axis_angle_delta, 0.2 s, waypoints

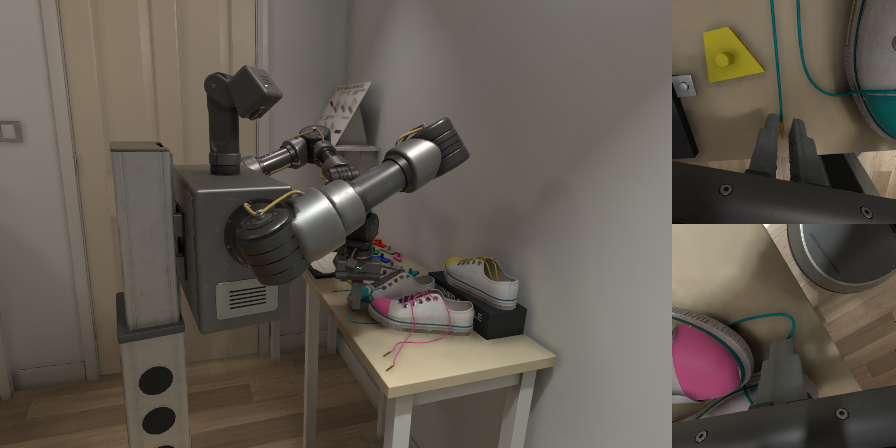R 367 -33 41, 0 0 -100, -88 48 0, 0. L 417 130 50, 1 0 -100, -44 -90 0, 12. Base. Camera -154 -898 507, 45 86 -25, 89 -46 4

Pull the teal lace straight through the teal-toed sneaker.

right position: 0.0 -0.9 -1.8
left position: 0.0 0.0 0.0
base: 0.0 0.0 0.0
